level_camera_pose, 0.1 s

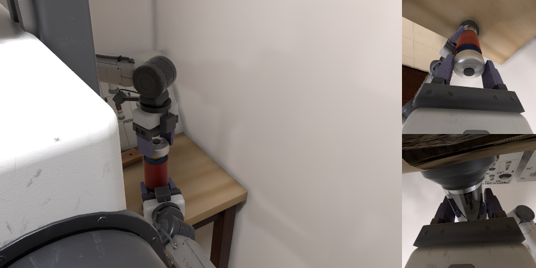R -85 615 673, -32 8 95, -95 0 -32, 59. L -82 475 672, 0 100 0, 62 0 78, 59. Base. Camera 692, 3 55 84, 100 -5 0
R479654418468508595405500468059 L479619418500600500562500578059 B500500500

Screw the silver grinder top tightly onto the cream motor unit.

R478655418468508594405500468050 L479619418500600500562500578049
